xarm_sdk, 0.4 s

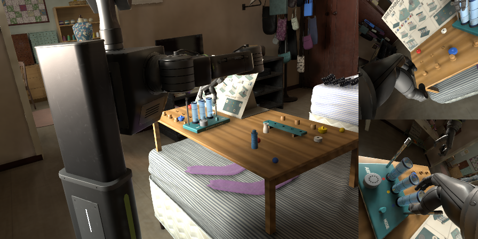R 592 -25 323, 15 2 -99, -11 99 1, 39, tips 12 14 104, 20 65 105, 6 65 105, -8 34 51, -19 33 46. L 541 277 351, 0 0 -100, -94 34 0, 24, tips 13 -14 90, 13 -64 91, 5 -37 62, -8 -34 56, -18 -33 50. Base. Camera -618 -662 698, 79 53 -31, 53 -84 -10
right.set_servo_cartesian([592.1, -25.2, 323.1, 179.7, 8.5, -173.7])
right.set_gripper_position(410)
right.move_thumb(12.5, 13.6, 104.4)
right.move_index(20.2, 64.9, 105.1)
right.move_middle(5.8, 65.3, 105.1)
right.move_ring(-8.2, 34.4, 51.4)
right.move_little(-18.5, 33.4, 46.3)
left.set_servo_cartesian([541.0, 276.8, 351.2, 179.9, 0.0, -109.8])
left.set_gripper_position(251)
left.move_thumb(13.2, -14.1, 90.5)
left.move_index(13.4, -64.1, 91.4)
left.move_middle(5.2, -36.9, 61.9)
left.move_ring(-8.2, -33.8, 55.5)
left.move_little(-18.1, -32.7, 50.1)
base.move(0.0, 0.0, 0.0)

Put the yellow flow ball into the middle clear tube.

right.set_servo_cartesian([592.2, -27.8, 351.9, 179.7, 8.4, -175.2])
right.set_gripper_position(416)
right.move_thumb(12.8, 13.3, 104.4)
right.move_index(20.4, 65.3, 105.0)
right.move_middle(5.8, 65.1, 105.1)
right.move_ring(-8.2, 34.4, 53.4)
right.move_little(-17.3, 32.1, 48.8)
left.set_servo_cartesian([541.1, 276.8, 351.1, 179.9, 0.0, -109.8])
left.set_gripper_position(252)
left.move_thumb(13.2, -13.6, 90.5)
left.move_index(13.1, -64.1, 91.3)
left.move_ring(-8.2, -33.8, 55.6)
left.move_little(-18.0, -32.7, 50.2)
